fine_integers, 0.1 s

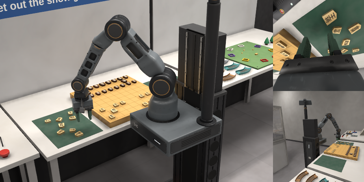R 339 -281 81, -1 -1 -100, 97 -26 -1, 48. Base. Camera 946 1176 968, -48 -76 -44, -84 55 -3
33902,-28136,8080,24884,19161,-157,4778,0,0,0

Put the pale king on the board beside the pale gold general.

37790,-26664,5707,21735,22683,-45,4777,2,-1,0
